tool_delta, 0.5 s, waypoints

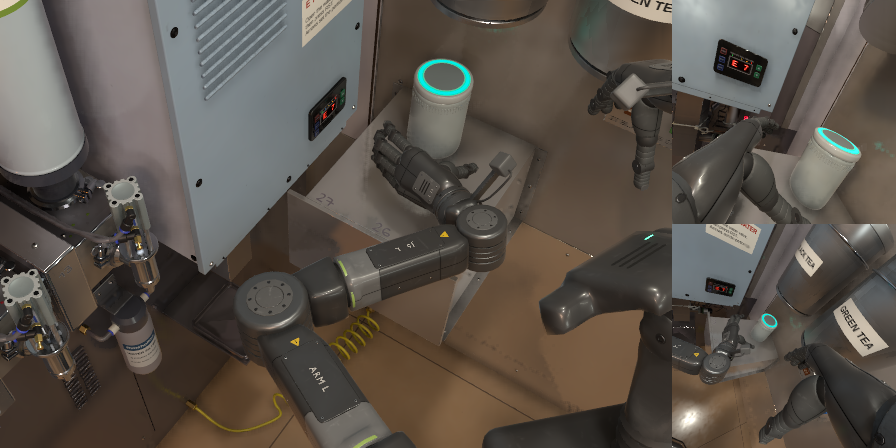R 343 669 641, 0 100 0, -21 0 98, 96, tips 15 -12 123, 21 106 124, 4 106 125, -13 107 122, -28 104 102. L 171 928 868, 21 43 88, 92 23 -33, 96, tips 15 27 114, 21 -121 115, 4 -121 116, -13 -121 113, -28 -117 92. Camera 1804, 2 79 61, 100 -3 0

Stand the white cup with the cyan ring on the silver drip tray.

R499500500500500500500 L527495614500501500500t500500499i500500500m500500500r500500500l500499499
